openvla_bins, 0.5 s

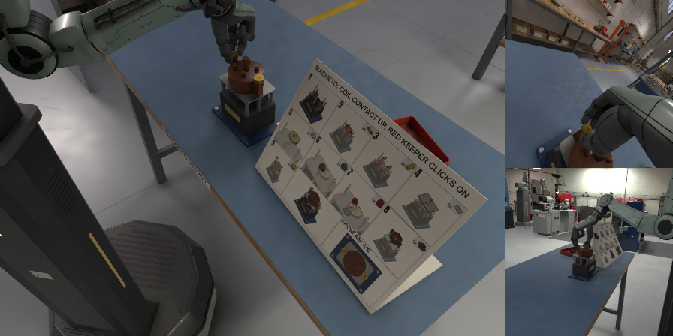R -50 -287 952, 2 63 77, 42 -71 57, 18, tips 19 38 148, 31 74 150, 8 75 150, -14 52 68. Base. Camera 738, -2 -64 -77

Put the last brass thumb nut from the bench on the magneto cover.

118 133 124 128 127 129 51 128 121 129 128 133 128 128 134 129 128 128 128 128 128 128
